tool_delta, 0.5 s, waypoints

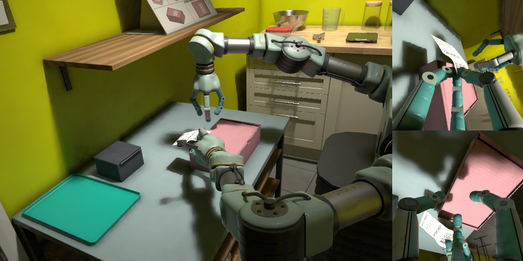R 4 459 964, 0 100 0, 84 0 -54, 50, tips 0 -33 147, 28 16 147, -28 16 146. L -26 480 818, -27 20 94, -5 -98 20, 0, tips 0 7 146, 6 -2 145, -5 -3 146. Base. Camera 1413, -4 48 88, 100 8 0

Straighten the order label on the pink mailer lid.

R500500500500500500501t500499500i500500500m499500500 L438493504500501500517t500482489i479512483m522513482 B500500500
